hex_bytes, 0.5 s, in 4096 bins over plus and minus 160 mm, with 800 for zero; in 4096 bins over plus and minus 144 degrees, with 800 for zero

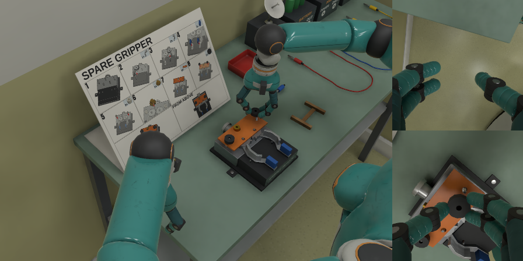R 187 804 783, -1 100 0, 100 1 -6, 18, tips 0 -18 145, 12 18 147, -12 15 146. L -57 776 425, 0 100 0, 84 0 -54, 40, tips 0 29 145, 12 -28 147, -12 -28 146. Base. Camera 915, 2 75 66, 100 -3 0

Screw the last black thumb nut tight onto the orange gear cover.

85883F8937F88007F6FA6800800800800800800800800800800800800800800800AD8800800800800800800800800800800800800
